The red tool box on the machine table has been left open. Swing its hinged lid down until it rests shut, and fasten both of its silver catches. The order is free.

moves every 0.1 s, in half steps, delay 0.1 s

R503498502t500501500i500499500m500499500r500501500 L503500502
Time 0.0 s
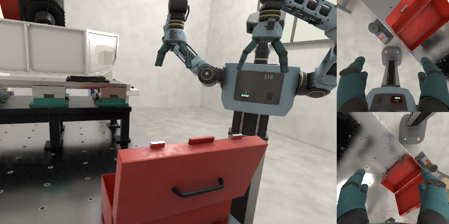C512 R503496459500600500594500466112t519434631i519566631m481566631r481434631e503462533 L572494412500600500406500534112t519566631i519434631m481434631r481566631e643468416

R502500501493500503500t500512500i500488500m500488500r500512500 L506500502
R499502497487502505500 L509500501e506494502
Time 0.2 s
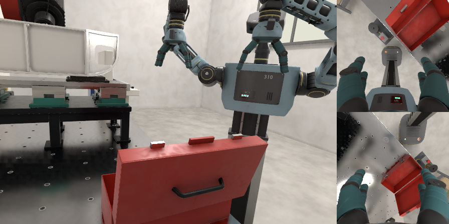C512 R503496459500600499594500466110t519437631i519563632m481563632r481437632e503463533 L572495412500600500406500534112t519566631i519434631m481434631r481566631e643468416

R496506495477502508500t500511500i500489500m500489500r500511500 L514498500e512490504
R493508493470504511500t500510499i500490499m500490499r500510499 L520498499e519488504
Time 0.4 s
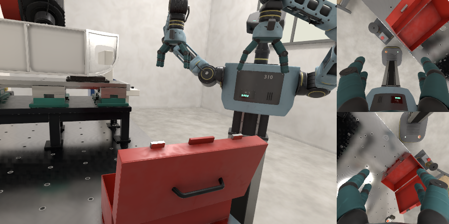C512 R503496459498600494594500465093t519446631i519555632m481555632r481445632e502464535 L573495412500600500406500534112t519566631i519434631m481434631r481566631e644467416

R490512490465506515500t500511500i500490500m500490500r500510500 L528498498e529486503
R486516485460508516500t500501500i500499500m500499500r500501500 L537498496e537482503
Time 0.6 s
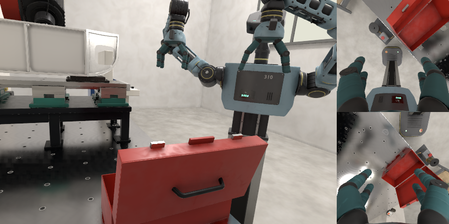C512 R502497458494599485593500464081t519452631i519549631m481549631r481451631e501468538 L575495412500600500406500534112t519566631i519434631m481434631r481566631e646466417

R483520479457508516500t500510500i500484500m500484500r500516500 L544498496e542484502
R481522472457510516500t500503500i500496500m500496500r500504500 L548500494e544490499
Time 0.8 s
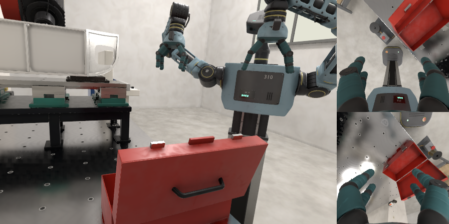C512 R500499456489596473592500461078t519453631i519547632m481547632r481453632e499474542 L578494411500600500406500534112t519566631i519434631m481434631r481566631e650464417

R478524468457510516500 L552500495
R479526464457512516500t500508500i500488499m500488499r500512499 L553500493
